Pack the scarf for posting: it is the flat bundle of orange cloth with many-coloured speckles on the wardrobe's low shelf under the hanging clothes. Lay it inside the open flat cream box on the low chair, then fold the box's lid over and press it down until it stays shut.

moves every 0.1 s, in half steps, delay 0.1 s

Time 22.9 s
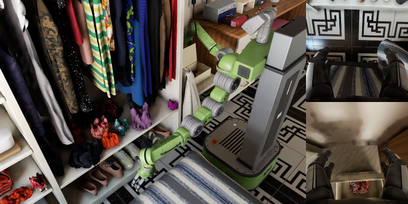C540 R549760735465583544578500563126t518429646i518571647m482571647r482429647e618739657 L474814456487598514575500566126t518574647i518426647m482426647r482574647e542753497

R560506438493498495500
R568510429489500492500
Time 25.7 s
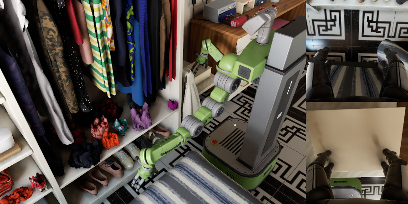C540 R581795699484597518575500566126t518429646i518571647m482571646r482429647e639762636 L475814456487598514575500566126t518574647i518426647m482426647r482574647e542753497

R510420490507500505500m500501500r500499499
R518412481510500510500m500502500r500497499
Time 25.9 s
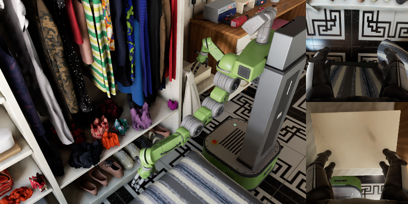C540 R581789699484597518575500566126t518429646i518571647m482569647r482432648e639760635 L474814456487598514575500566126t518574647i518426647m482426647r482574647e542753497

R523418476512500512500
R522434478510500510500
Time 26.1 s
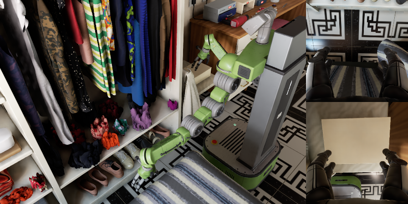C540 R583780697480596522575500566126t518429646i518571647m482570647r482431647e641758634 L475814456487598514575500566126t518574647i518426647m482426647r482574647e542753497

R517454483507500505500
R510478492504500503500
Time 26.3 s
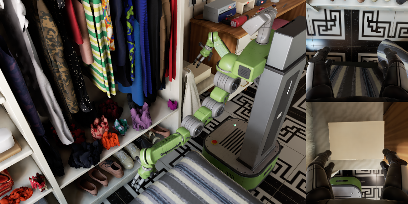C540 R585773695476594526575500566126t518429646i518571647m482571647r482429647e643757631 L475814456487598515575500566126t518574647i518426647m482426647r482574647e542753497

hold
hold
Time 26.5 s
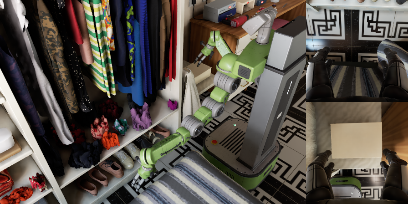C540 R586770694475593528575500566126t518429646i518571647m482571647r482429647e644756630 L475814456487598514575500566126t518574647i518426647m482426647r482574647e542753497

hold
R502498498
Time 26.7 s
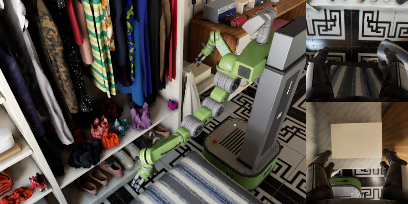C540 R586770694475593528575500566126t518429646i518571647m482571647r482429647e644756630 L475814456487598514575500566126t518574647i518426647m482426647r482574647e542753497

hold
hold
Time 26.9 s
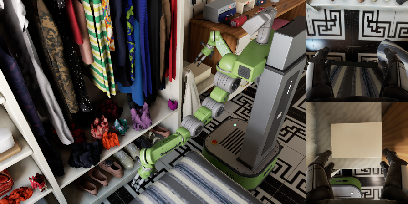C540 R586770694475593528575500566126t518429646i518571647m482571647r482429647e644756630 L475814456487598514575500566126t518574647i518426647m482426647r482574647e542753497

hold
hold
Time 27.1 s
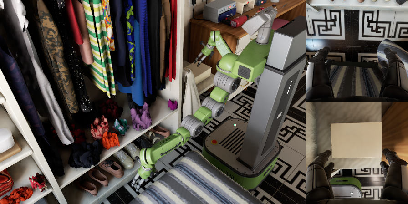C540 R586770694475593528575500566126t518429646i518571647m482571647r482429647e644756630 L475814456487598514575500566126t518574647i518426647m482426647r482574647e542753497

hold
hold
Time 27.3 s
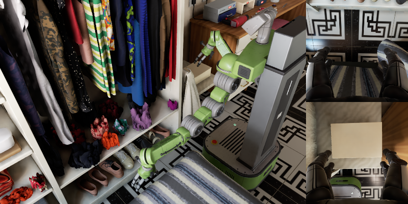C540 R586770694475593528575500566126t518429646i518571647m482571647r482429647e644756630 L475814456487598514575500566126t518574647i518426647m482426647r482574647e542753497

hold
hold
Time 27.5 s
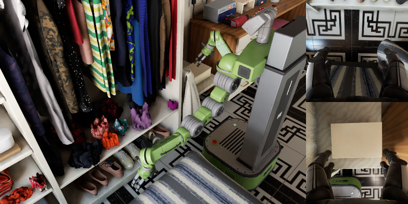C540 R586770694475593528575500566126t518429646i518571647m482571647r482429647e644756630 L475814456487598514575500566126t518574647i518426647m482426647r482574647e542753497

done
